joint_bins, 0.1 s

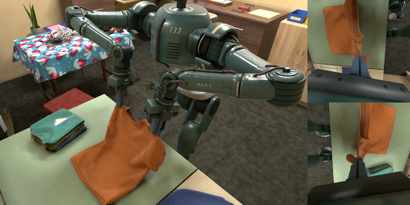R joints 101 20 -103 121 -102 73 -4, 367 -2 172, 25 11 -96, 91 29 28, 3. L joints 108 66 -112 137 78 -70 -35, 366 213 175, 25 -10 -96, -92 29 -27, 3. Torso joints 392. Base. Camera 747 640 738, -53 -59 -61, -75 67 -1

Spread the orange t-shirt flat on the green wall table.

129 124 127 124 132 132 121 13 128 122 128 126 130 122 124 12 128 128 128 128
